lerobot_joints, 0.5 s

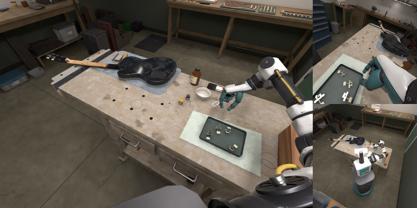R joints 16 64 79 102 -91 -43, 389 -481 144, -23 25 -94, 72 69 0, 7, tips 15 31 124, 15 62 125, 6 44 74, -10 40 66, -21 39 59. Torso joints 461. Base. Head -18 48. Camera 65 -32 662, 64 -20 -74, -31 -95 0
{"j1.pos": 16.2, "j2.pos": 63.7, "j3.pos": 78.6, "j4.pos": 101.5, "j5.pos": -90.6, "j6.pos": -43.1, "grip.pos": 7, "thumb_x.pos": 15.2, "thumb_y.pos": 30.9, "thumb_z.pos": 124.1, "index_x.pos": 15.4, "index_y.pos": 62.0, "index_z.pos": 124.9, "middle_x.pos": 6.4, "middle_y.pos": 43.5, "middle_z.pos": 74.3, "ring_x.pos": -9.9, "ring_y.pos": 40.3, "ring_z.pos": 66.1, "little_x.pos": -21.3, "little_y.pos": 39.1, "little_z.pos": 59.4, "t1.pos": 461.0, "forward.pos": 0.0, "left.pos": 0.0, "turn_left.pos": 0.0, "pan.pos": -17.9, "tilt.pos": 47.9}

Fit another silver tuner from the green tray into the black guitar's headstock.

{"j1.pos": 16.3, "j2.pos": 63.7, "j3.pos": 78.7, "j4.pos": 101.4, "j5.pos": -90.6, "j6.pos": -43.0, "grip.pos": 7, "thumb_x.pos": 15.1, "thumb_y.pos": 30.8, "thumb_z.pos": 124.1, "index_x.pos": 15.0, "index_y.pos": 62.6, "index_z.pos": 125.0, "middle_x.pos": 6.4, "middle_y.pos": 43.4, "middle_z.pos": 74.3, "ring_x.pos": -10.0, "ring_y.pos": 40.5, "ring_z.pos": 66.1, "little_x.pos": -21.3, "little_y.pos": 39.2, "little_z.pos": 59.9, "t1.pos": 461.0, "forward.pos": -30.7, "left.pos": -25.9, "turn_left.pos": -0.5, "pan.pos": -17.8, "tilt.pos": 47.9}
